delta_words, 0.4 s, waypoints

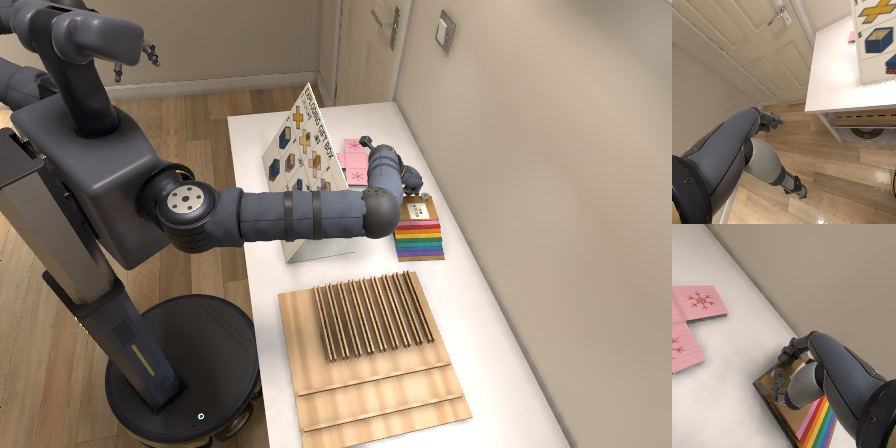R 244 942 880, 0 100 0, 85 0 52, 40, tips 15 20 124, 23 74 125, 6 74 125, -10 40 66, -21 39 59. L -501 720 1096, 0 100 0, -66 0 -75, 96, tips 15 12 123, 21 -106 124, 4 -106 125, -13 -107 122, -28 -104 102. Base. Camera 1002, 5 78 63, 100 -6 0

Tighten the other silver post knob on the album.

R down 1 ccw 18 open 1t500500500i500500500m500500500r500500500l500500500 L right 0 B500500500
